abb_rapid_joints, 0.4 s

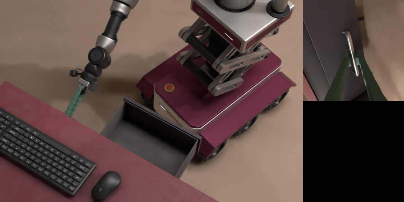R joints 56 112 71 74 -10 -7 -5, 784 -108 574, 86 28 -42, -40 -14 -91, 5. Torso joints 86. Camera 1134 773 2198, -34 -38 -86, -77 64 2
MoveAbsJ [55.5,112.5,71.0,73.9,-10.4,-7.1,-5.0], vmax, fine, tool0;
g_MoveTo 5.0;
Set_torso [86.4];

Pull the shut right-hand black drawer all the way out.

MoveAbsJ [60.0,112.5,69.3,79.4,-11.1,-8.7,-5.7], vmax, fine, tool0;
g_MoveTo 0.0;
